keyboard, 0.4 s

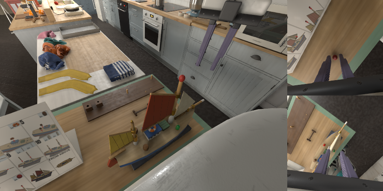R 200 207 333, -6 99 -8, 84 1 -54, 34. L -443 551 -102, 0 100 0, 95 0 -30, 28. Base. Head -32 47. Camera 577, 0 73 68, 100 0 0

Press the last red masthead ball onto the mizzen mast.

L> f6
